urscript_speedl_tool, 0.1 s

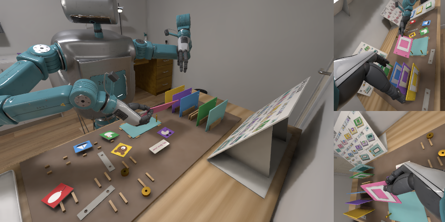R -59 295 493, 55 24 80, 51 66 -55, 0, tips 15 43 124, 21 55 125, 4 54 126. L 78 198 778, 0 100 0, -9 0 100, 96, tips 15 12 123, 21 -106 124, 4 -106 125. Base. Camera 1230, 2 52 86, 100 -4 0

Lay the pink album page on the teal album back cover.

speedl(in_tool([-0.066, -0.013, -0.029, 0.20, -0.03, 0.75]), a=5) # right
rq_move(255) # right
set_thumb([0.000, 0.000, 0.000]) # right
set_index([0.000, 0.000, 0.000]) # right
set_middle([0.000, 0.000, 0.000]) # right
speedl(in_tool([0.000, 0.000, 0.000, 0.00, 0.00, 0.00]), a=5) # left
rq_move(0) # left
set_thumb([0.000, 0.000, 0.000]) # left
set_index([0.000, 0.000, 0.000]) # left
set_middle([0.000, 0.000, 0.000]) # left
set_base([0.000, 0.000, 0.00])
